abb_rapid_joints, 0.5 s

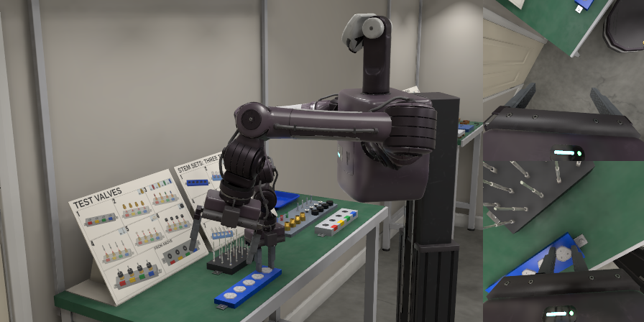R joints 87 25 -113 114 -69 -13 65, 346 -72 826, 0 0 -100, -93 -37 0, 30. L joints 143 70 -138 101 -74 18 -159, 500 384 1061, 23 -14 -96, -96 12 -25, 110. Torso joints 740. Base. Camera 571 1554 1519, -10 -97 -22, -99 10 -2
T_ROB_R: MoveAbsJ [86.6,25.5,-113.2,114.0,-68.6,-12.7,65.3], vmax, fine, tool0;
T_ROB_R: g_MoveTo 29.9;
T_ROB_L: MoveAbsJ [143.2,69.7,-137.8,101.1,-73.9,18.0,-159.2], vmax, fine, tool0;
T_ROB_L: g_MoveTo 110.0;
Set_torso [739.9];
Set_base [0.0,0.0,0.0];

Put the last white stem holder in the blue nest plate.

T_ROB_R: MoveAbsJ [86.6,25.5,-113.2,114.1,-68.7,-12.6,65.3], vmax, fine, tool0;
T_ROB_R: g_MoveTo 44.9;
T_ROB_L: MoveAbsJ [143.2,69.7,-137.8,101.0,-73.8,18.0,-159.2], vmax, fine, tool0;
